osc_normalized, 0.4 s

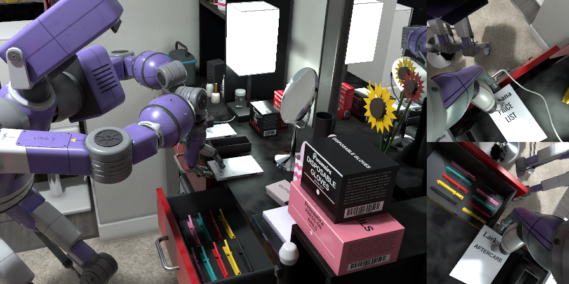R 463 279 135, 51 51 -70, -49 -49 -72, 15, tips 15 31 125, 21 61 126, 4 61 125, -13 62 122. L 301 437 136, 51 51 -69, 49 49 72, 14, tips 15 -31 125, 21 -61 125, 4 -60 125, -13 -61 122. Camera 933 -679 797, -40 79 -47, 89 45 1

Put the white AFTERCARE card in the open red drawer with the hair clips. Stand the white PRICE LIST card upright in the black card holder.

[0.001, 0.002, 0.114, 0.091, -0.097, 0.001, 0.74, 0.000, -0.014, -0.002, 0.000, 0.027, 0.002, 0.000, -0.033, 0.001, -0.001, 0.010, -0.001, 0.015, 0.014, 0.118, 0.000, 0.000, 0.000, 0.88, 0.003, -0.038, -0.015, 0.000, 0.019, -0.007, 0.000, 0.008, -0.006, -0.001, -0.011, -0.004]
